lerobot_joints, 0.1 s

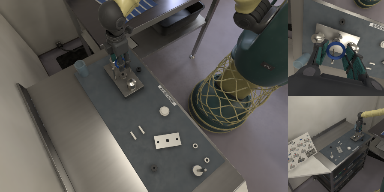R joints 158 26 -8 93 -23 -62 7, 712 -525 156, -1 0 -100, 25 97 0, 52. Torso joints 524. Camera 995 -165 755, -34 -26 -90, -64 76 2
{"j1.pos": 157.5, "j2.pos": 26.0, "j3.pos": -8.5, "j4.pos": 92.8, "j5.pos": -23.3, "j6.pos": -61.7, "j7.pos": 7.4, "grip.pos": 47, "t1.pos": 523.9}

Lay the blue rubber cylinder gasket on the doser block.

{"j1.pos": 156.4, "j2.pos": 26.3, "j3.pos": -8.7, "j4.pos": 93.9, "j5.pos": -23.5, "j6.pos": -59.5, "j7.pos": 7.6, "grip.pos": 43, "t1.pos": 524.0}
